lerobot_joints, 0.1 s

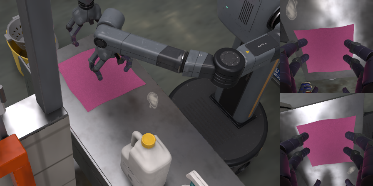R joints 105 63 -107 89 -83 87 35, 622 -328 996, -1 0 -100, -98 18 1, 89, tips 22 -52 176, 22 56 176, -22 56 176, -22 -56 176. L joints 92 5 -91 60 -88 91 45, 636 -134 995, -1 0 -100, 98 -17 -1, 89, tips 22 52 176, 22 -56 176, -22 -56 176, -22 56 176. Torso joints 631. Camera 1271 787 2453, -37 -43 -82, -82 58 7
{"right_j1.pos": 105.1, "right_j2.pos": 63.1, "right_j3.pos": -106.9, "right_j4.pos": 88.5, "right_j5.pos": -83.1, "right_j6.pos": 87.2, "right_j7.pos": 34.8, "right_grip.pos": 59, "right_thumb_x.pos": 22.1, "right_thumb_y.pos": -52.2, "right_thumb_z.pos": 175.9, "right_index_x.pos": 22.1, "right_index_y.pos": 55.5, "right_index_z.pos": 175.8, "right_middle_x.pos": -22.1, "right_middle_y.pos": 55.5, "right_middle_z.pos": 175.8, "right_ring_x.pos": -22.1, "right_ring_y.pos": -55.5, "right_ring_z.pos": 175.8, "left_j1.pos": 92.1, "left_j2.pos": 4.9, "left_j3.pos": -90.6, "left_j4.pos": 59.6, "left_j5.pos": -87.8, "left_j6.pos": 91.1, "left_j7.pos": 44.8, "left_grip.pos": 59, "left_thumb_x.pos": 22.1, "left_thumb_y.pos": 52.3, "left_thumb_z.pos": 175.8, "left_index_x.pos": 22.1, "left_index_y.pos": -56.3, "left_index_z.pos": 175.9, "left_middle_x.pos": -22.1, "left_middle_y.pos": -56.3, "left_middle_z.pos": 175.9, "left_ring_x.pos": -22.1, "left_ring_y.pos": 56.3, "left_ring_z.pos": 175.9, "t1.pos": 631.2}

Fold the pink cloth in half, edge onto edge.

{"right_j1.pos": 104.4, "right_j2.pos": 62.8, "right_j3.pos": -106.6, "right_j4.pos": 88.7, "right_j5.pos": -83.2, "right_j6.pos": 86.4, "right_j7.pos": 29.7, "right_grip.pos": 55, "right_thumb_x.pos": 22.1, "right_thumb_y.pos": -53.2, "right_thumb_z.pos": 175.9, "right_index_x.pos": 22.1, "right_index_y.pos": 50.5, "right_index_z.pos": 175.8, "right_middle_x.pos": -22.1, "right_middle_y.pos": 50.5, "right_middle_z.pos": 175.8, "right_ring_x.pos": -22.1, "right_ring_y.pos": -50.5, "right_ring_z.pos": 175.8, "left_j1.pos": 91.9, "left_j2.pos": 3.2, "left_j3.pos": -90.8, "left_j4.pos": 57.9, "left_j5.pos": -87.9, "left_j6.pos": 90.8, "left_j7.pos": 49.7, "left_grip.pos": 53, "left_thumb_x.pos": 22.1, "left_thumb_y.pos": 48.2, "left_thumb_z.pos": 175.8, "left_index_x.pos": 22.1, "left_index_y.pos": -51.3, "left_index_z.pos": 175.9, "left_middle_x.pos": -22.1, "left_middle_y.pos": -51.3, "left_middle_z.pos": 175.9, "left_ring_x.pos": -22.1, "left_ring_y.pos": 51.3, "left_ring_z.pos": 175.9, "t1.pos": 631.2}
